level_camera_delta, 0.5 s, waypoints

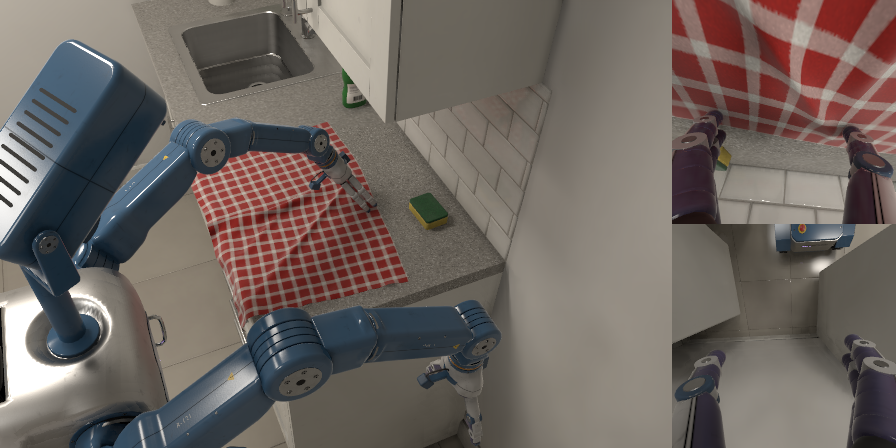R 202 1080 580, 0 100 0, -38 0 93, 126, tips 0 -75 146, 12 74 147, -12 74 147. L 35 1166 1255, 48 86 19, -44 5 90, 126, tips 0 75 145, 12 -74 147, -12 -74 147. Camera 2095, -1 72 69, 100 2 0

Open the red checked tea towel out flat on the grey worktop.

R501500501 L530501512502500494500t500499501i500500499m500500500
